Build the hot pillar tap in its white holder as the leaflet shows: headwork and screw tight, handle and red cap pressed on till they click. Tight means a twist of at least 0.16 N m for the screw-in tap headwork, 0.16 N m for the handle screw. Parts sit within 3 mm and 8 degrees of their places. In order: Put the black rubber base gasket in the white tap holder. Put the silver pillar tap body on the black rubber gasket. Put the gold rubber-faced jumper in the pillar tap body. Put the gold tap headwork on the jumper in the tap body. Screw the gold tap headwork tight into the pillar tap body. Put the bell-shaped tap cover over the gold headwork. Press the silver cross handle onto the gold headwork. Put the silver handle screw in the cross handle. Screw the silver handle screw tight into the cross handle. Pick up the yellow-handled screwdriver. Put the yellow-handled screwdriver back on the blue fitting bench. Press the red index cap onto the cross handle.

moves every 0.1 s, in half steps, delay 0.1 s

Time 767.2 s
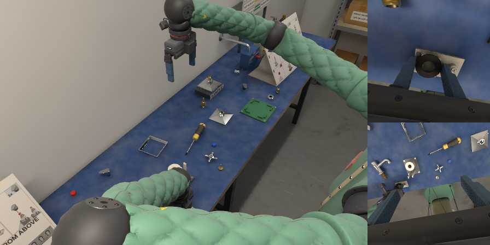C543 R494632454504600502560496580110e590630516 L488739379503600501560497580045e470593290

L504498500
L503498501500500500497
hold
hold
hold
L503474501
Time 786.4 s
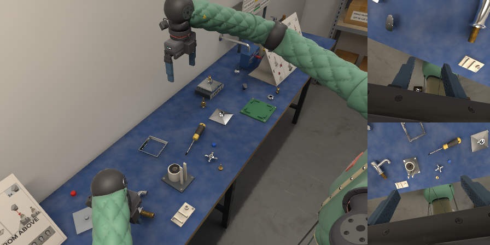C543 R493632454504600502560496580110e590630516 L454703349517598496541497591048e483672233

L471510572496496491500e450492585
L468512576495496489500e449486592
L469516573495496489500e456484587
L470522571496496491500e459478585
L469532564497496490500e465484582
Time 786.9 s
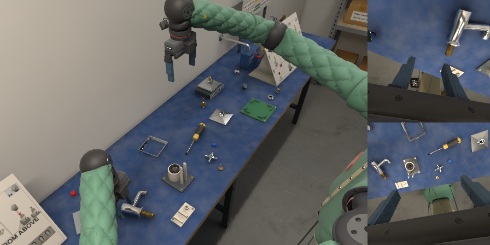C543 R494631454504600503560496580110e590630516 L445708369528596491537498593048e471670254

L467538561497498490500
L467542554497498490500
L468542552496498491500
L472534543497498495500e482506571
L484520530498498496500e486488549
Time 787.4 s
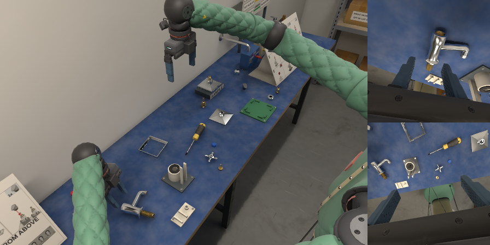C543 R494631454504600503560496580110e590630516 L437718383536592489535498594048e465671273

L493506512e491490531
hold
L502496499
L503496501
hold
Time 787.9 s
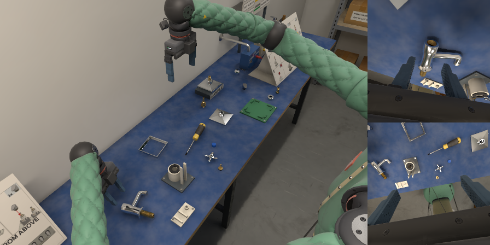C543 R494631454504600503560496580110e590630516 L433722388539591488534498594048e463668277

hold
L501514502500500500497
L499532503501502497500
L498544501500502496500
L496540502
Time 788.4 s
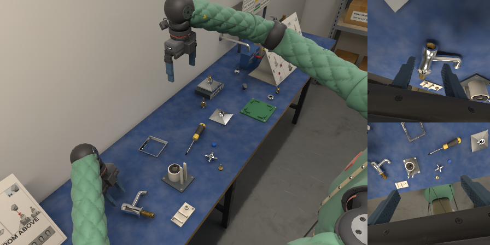C543 R494631454504600502560496580110e590630516 L433726388540591488534497594045e463670278

L498526501
L503506501500500500500
L504496500
hold
hold
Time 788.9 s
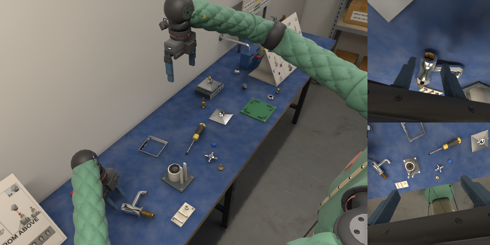C543 R494632454504600502560496580110e590630516 L432732389541590488534497594045e464673279

hold
L504498500
L508502498
L511506499
L511506499
L511506499
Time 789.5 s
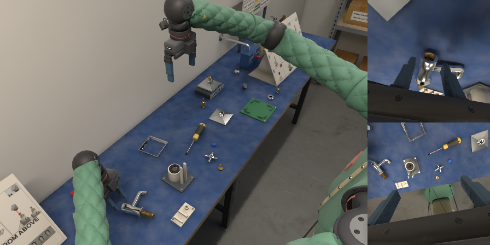C543 R494632454504600502560496580110e590630516 L433733388541590488534497594045e464673279

L511506499
L511506499
L509506500
L508506498
L508506498
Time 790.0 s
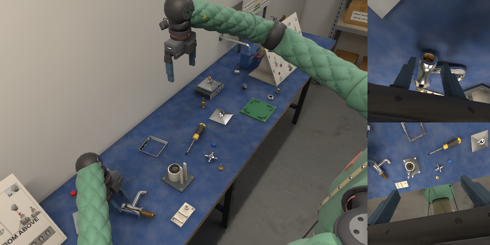C543 R494631454504600502560496580110e590630516 L435736388541590488534497594045e464674278

L508506498
L507506501
L506508499
L508506498
L508506498
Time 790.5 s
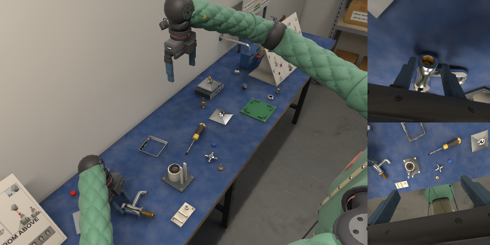C543 R494631454504600502560496580110e590630516 L437738388541590488534497594045e465675278

L508506498
L506508499
L506506499
hold
hold
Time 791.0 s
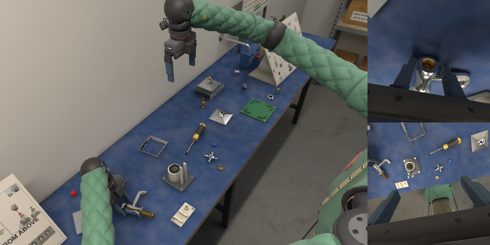C543 R494631454504600502560496580110e590630516 L438741387541590488534497594045e465677277

hold
L502498499500500500460
L502498499500500500460
L503496501500500500463
hold
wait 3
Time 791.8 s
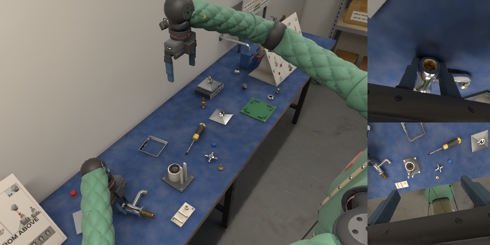C543 R494632454504600502560496580110e590630516 L438741387541590488534497594034e465677277

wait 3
R507504496500498500460e499500498 L502474499e495492516
R511514495501496502500e506494504 L500448500e493482512
R514520493501494502500e514488506 L499422503e492476515
R515524490499492503500e517482507 L502416504e493478517
R515524490500492504500e520476508 L505428506510508502500e495484509
R515526490502492504500e519472506 L509450509520516504500
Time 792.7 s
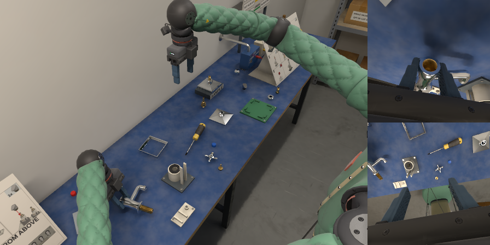C543 R495636452503600503557496582070e594626518 L437729388541590488534497594034e464671276

R513526487501492502500e515474504 L511470508524520504500
R511524486499492503500e512474501 L512476510527520505500
R509524487499492503500e509476500 L512480512527520505500
R512526488501492502500e502492499 L514478511528522506500
R513524489501492502500 L514478511528522506500
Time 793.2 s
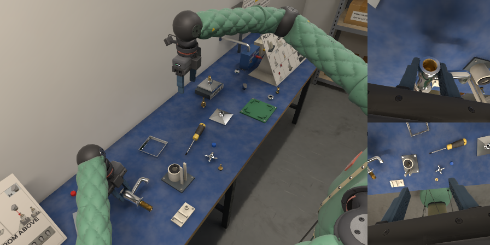C543 R498644449500600504551497586070e600617520 L440721391536593501550480584034e466670270

R514526488499492503500 L515478513527522505500
R513526489500492504500 L513480513525520505500
R512526488500492504500 L514482511527520505500
R513524487501492502500 L514478511528522506500
R513526487501492502500 L514478511528522506500
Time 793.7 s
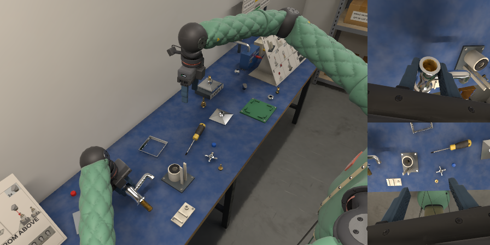C543 R500650446497600504545497589070e602620521 L443717394532593516565466568034e468671263

R514528488501492502500 L514478511528522506500
R515526490499492503500 L515478513527522505500
R517524489499492503500 L518476514527522505500
R515524490502492504500 L517476512527520505500
R514526488502492504500 L514476511527520505500e505504491
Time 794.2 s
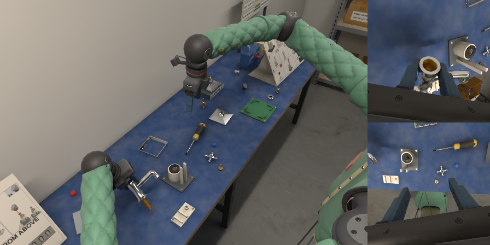C543 R503659443495600504538498593070e603625523 L447711398532588534580455541034e471672257

R513526487501492502500 L515478508527522505500e505508493
R512526488501492502500 L513476509528522506500
R513526487499492503500 L514476511528520506500
R514526488499492503500 L514476511527520505500
R514524493501492502500 L514476511525522505500
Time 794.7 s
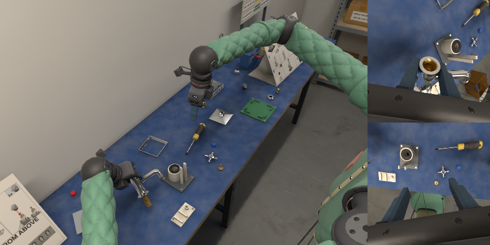C543 R506666439492600505531498595070e603629524 L450705401535580549588453513034e473674252

R513524491502492504500 L515476513526522507500
R514526488500492504500 L518476513528522506500
R515526486499492503500e498516501 L517478512527520505500
R513526485501492502500 L517478512527520505500
R511526486501492502500 L518478509528522506500
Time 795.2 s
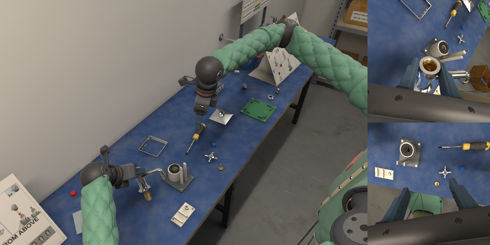C543 R509674436489599505524498597070e605633525 L454700404542569559590459485034e475677250

R512526488501492502500 L518476509528522506500
R513526489501492502500 L517476507527522505500
R514526488500492504500 L517474507527520505500e500522513
R513526487500492504500 L519476506528520506500
R513524487501492502500 L519476506526522507500
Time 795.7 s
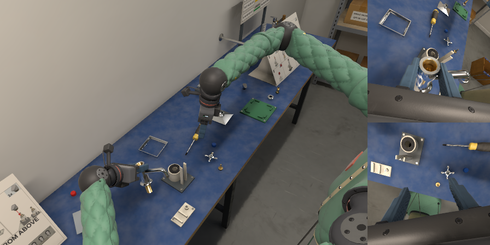C543 R511681433487599505516497599070e605636525 L458694406551555566586471458034e477682250

R513524487501492502500 L519478506527522505500
R512526488501492502500 L519478506527522505500
R511526490499492503500 L520478508528522506500
R511524490499492503500 L521478510526520507500
R513526491502492504500 L529482519522516505500
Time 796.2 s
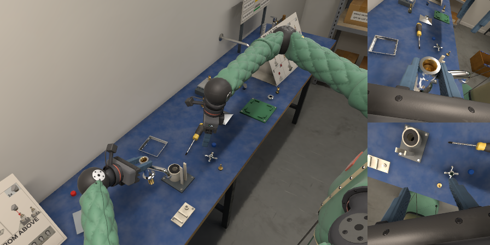C543 R513688430485599504510497599070e605641525 L463689407560543567578487439034e477689253

R514526488502492504500 L541488529517512503500e495528536
R513524487501492502500 L560496544509508500500e494526541
R513524487501492502500 L572502556e492526546
R513526487499492503500 L576506563e492528551
R513528487499492503500 L570506561e490524552
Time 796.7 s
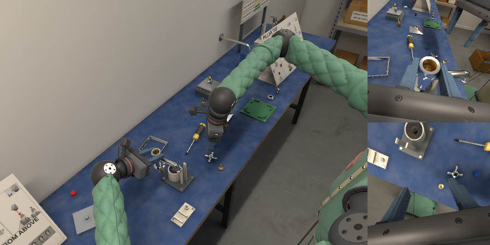C543 R516696427482598504502496600070e605645526 L475688416567535565570499429034e477695260

R511522490501494502500 L553502548
R508514494501496502500 L537500531
R506504495 L518498514
L509496505
hold
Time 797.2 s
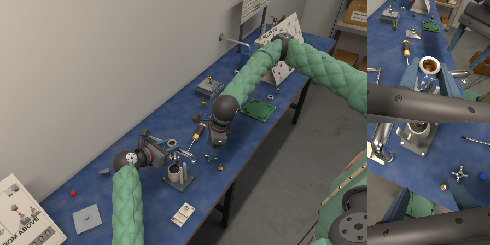C543 R518702424481598503497496600070e605648526 L487689426567536565570499429034e475699267

hold
hold
hold
R505496502
R505494502
hold
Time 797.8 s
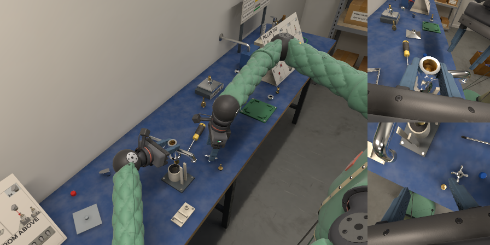C543 R518701424481598503497496600070e605648526 L487689427567536565570499429034e475699267

hold
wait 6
L503498501498500501500
L503502501497502504500
L504504503496504506500
L504506503495504507500
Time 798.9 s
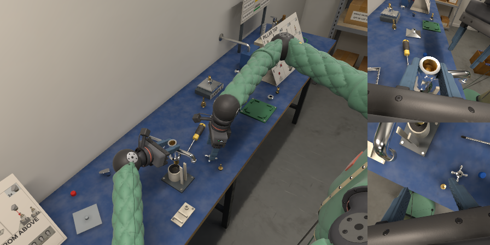C543 R519701424481598503497496600070e605648526 L487690427567537565570499428034e475698268

L502508499492504506500
L501508497492504506500
L502506499494504505500
L503502501497502504500
L503498501499502503500
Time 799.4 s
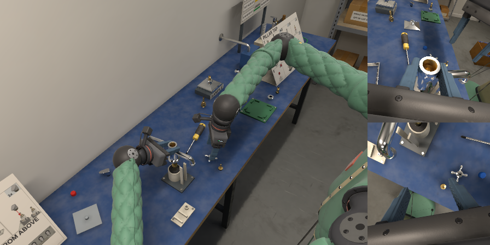C543 R519701424481598503497496600070e605648526 L487693427567544560567499426034e474697270

hold
hold
hold
hold
L502500499
L502504499499498498500
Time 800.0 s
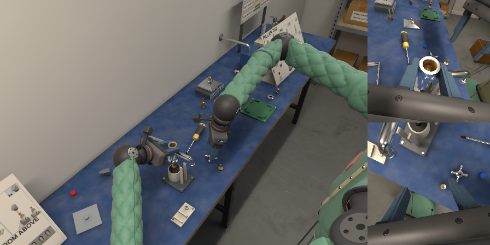C543 R519701424481598503497496600070e605648526 L487694427567546559566500425034e473696271

L502506499
L502504499
L502500499
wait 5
L502498499
L502500499
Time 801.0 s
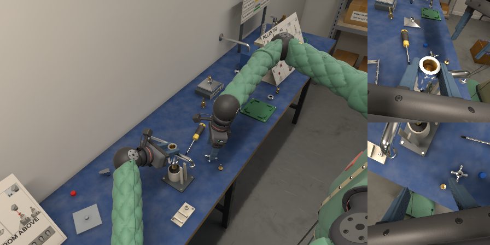C543 R519701424481598503497496600070e605648526 L487695426566545559567499426034e474697270

L504502500
L504502500
L504502500
L503502501
hold
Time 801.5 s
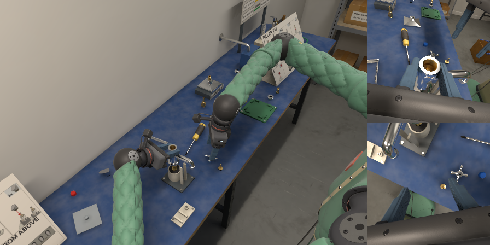C543 R519701424481598503497496600070e605648526 L487697426566545559567499426034e474698270

L502500499
L502502499
L503502501
L503500501
L504500500
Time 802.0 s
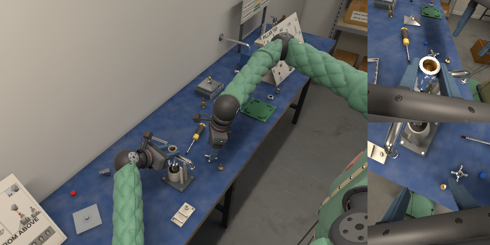C543 R519701424481598503497496600070e605648526 L487698426566545559567499426034e474698270

L504502500
L504502500
L504504500
L504504500
L504506498e499504507
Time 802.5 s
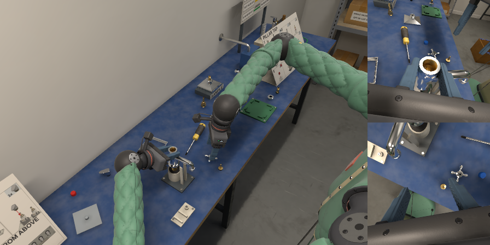C543 R519701424481598503497496600070e605648526 L487700426566546559567499426034e475699269

L504504498e499504507
L504504498e500506509
L504502500
hold
hold
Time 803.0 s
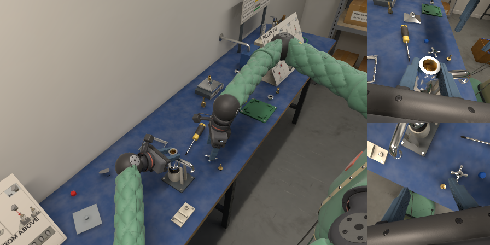C543 R519701424481598503497496600070e605648526 L487702426566546560567500426034e475699269

hold
L502498499
L502500499
L502502499
L503504501
L503506501
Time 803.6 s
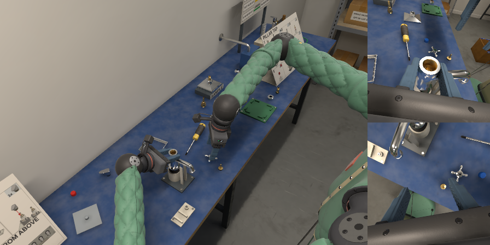C543 R519701424481598503497496600070e605648526 L487703426566545559567499426034e475700269

L503506501
L502506499
L502504499
L500504500
L500502500
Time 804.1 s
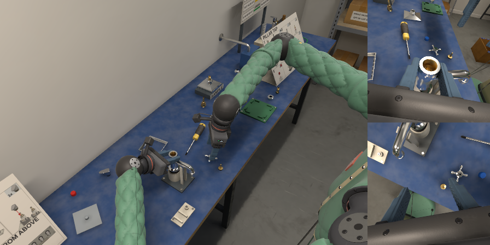C543 R519701424481598503497496600070e605648526 L487706426566545559567499426034e476701269

L503502501
L503500501
L503500501
L503500501
L504502500
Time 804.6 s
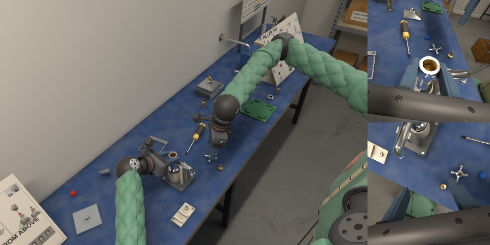C543 R519701424481598503497496600070e605648526 L487707426567545559567499426034e476701269

L504502500
L504504500
hold
L504502500
L504504500
L503496501500500500500
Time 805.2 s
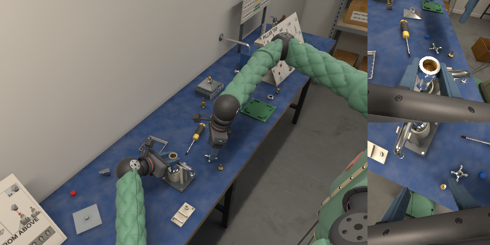C543 R519701424481598503497496600070e605648526 L487708426566545559567500426034e476702269

hold
hold
hold
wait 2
L503498501500500500515
L504498500500500500511
